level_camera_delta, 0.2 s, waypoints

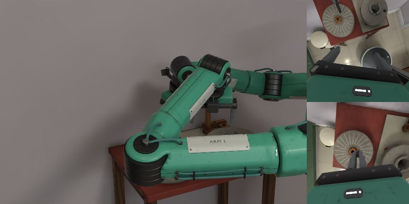R 43 739 1655, -19 96 21, 73 0 68, 9. L 159 637 1419, 3 90 42, 100 0 -9, 110. Camera 921, -1 38 93, 100 3 0

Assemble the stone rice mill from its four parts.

R481512476500500501491 L500500500
